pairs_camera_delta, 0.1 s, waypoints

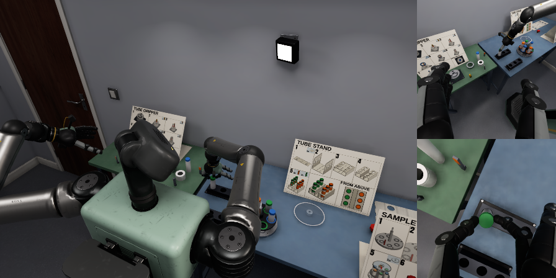R 24 204 1427, 1 58 82, 100 -7 4, 25, tips 0 -23 145, 23 100 132, 0 20 147, -23 99 132. L -487 11 1136, 75 18 64, 47 54 -70, 126, tips 0 76 145, 23 -74 147, 0 -74 147, -23 -74 147. Base. Camera 1092, -4 -82 -57

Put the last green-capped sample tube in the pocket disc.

R: position x=-1 y=-16 z=-11 grip=-15 thumb thumb_x=+0 thumb_y=+5 thumb_z=-2 index index_x=+0 index_y=-6 index_z=+5 middle middle_x=+0 middle_y=-8 middle_z=-2 ring ring_x=+0 ring_y=-6 ring_z=+5 | L: position x=+0 y=+0 z=+0 rotation rx=+0.1 ry=+0.0 rz=+0.0 | base forward=+0 left=+0 turn_left=+0.0
